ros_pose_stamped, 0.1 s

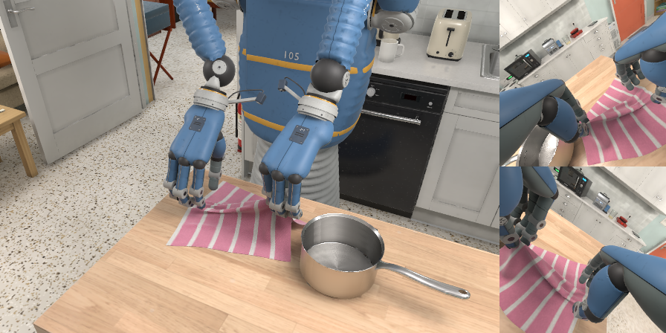R 690 -19 58, 0 0 -100, 100 0 0, 55, tips 27 34 198, 37 114 200, 7 116 199, -22 117 194. L 694 195 100, -1 -1 -100, -99 13 1, 0, tips 25 -63 198, 37 -84 201, 8 -81 199, -22 -81 194. Camera 1427 462 737, -74 -36 -57, -43 90 1
right_pose: {position: {x: 0.6895, y: -0.0190, z: 0.0577}, orientation: {x: -0.707, y: -0.707, z: 0.001, w: 0.000}}
right_gripper: {position: 0.0554}
right_thumb: {thumb_x: 0.0266, thumb_y: 0.0341, thumb_z: 0.1978}
right_index: {index_x: 0.0367, index_y: 0.1143, index_z: 0.1998}
right_middle: {middle_x: 0.0069, middle_y: 0.1165, middle_z: 0.1995}
right_ring: {ring_x: -0.0217, ring_y: 0.1171, ring_z: 0.1939}
left_pose: {position: {x: 0.6945, y: 0.1953, z: 0.0999}, orientation: {x: 0.658, y: -0.753, z: -0.001, w: 0.006}}
left_gripper: {position: 0.0000}
left_thumb: {thumb_x: 0.0252, thumb_y: -0.0625, thumb_z: 0.1983}
left_index: {index_x: 0.0365, index_y: -0.0840, index_z: 0.2007}
left_middle: {middle_x: 0.0076, middle_y: -0.0809, middle_z: 0.1985}
left_ring: {ring_x: -0.0218, ring_y: -0.0810, ring_z: 0.1939}

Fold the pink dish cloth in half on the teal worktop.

right_pose: {position: {x: 0.6896, y: -0.0188, z: 0.0590}, orientation: {x: -0.707, y: -0.707, z: 0.001, w: 0.000}}
right_thumb: {thumb_x: 0.0264, thumb_y: 0.0339, thumb_z: 0.1980}
right_index: {index_x: 0.0367, index_y: 0.1147, index_z: 0.2000}
right_middle: {middle_x: 0.0069, middle_y: 0.1148, middle_z: 0.1995}
right_ring: {ring_x: -0.0218, ring_y: 0.1169, ring_z: 0.1939}
left_pose: {position: {x: 0.6952, y: 0.1934, z: 0.1055}, orientation: {x: 0.658, y: -0.753, z: -0.002, w: 0.006}}
left_thumb: {thumb_x: 0.0301, thumb_y: -0.0966, thumb_z: 0.1846}
left_index: {index_x: 0.0355, index_y: -0.0622, index_z: 0.1917}
left_middle: {middle_x: 0.0080, middle_y: -0.0741, middle_z: 0.1952}
left_ring: {ring_x: -0.0218, ring_y: -0.0817, ring_z: 0.1939}
